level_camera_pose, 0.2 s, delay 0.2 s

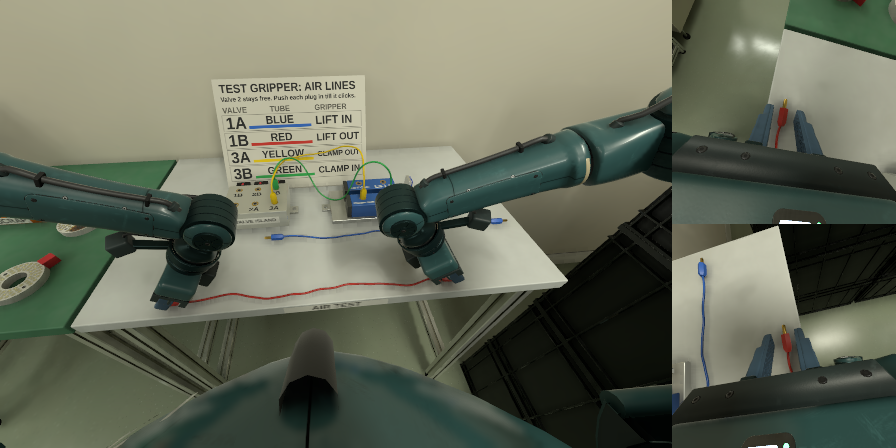R 221 396 274, 64 77 7, 9 1 -100, 29. L -296 396 221, -63 78 -6, -10 0 100, 29. Base. Head -4 45. Camera 435, 0 71 70, 100 0 0
R555599318564577507509501400029 L426599305437578494490500600029 B500500500 E500500

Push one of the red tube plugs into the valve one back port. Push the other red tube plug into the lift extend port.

R555604318 L426604305
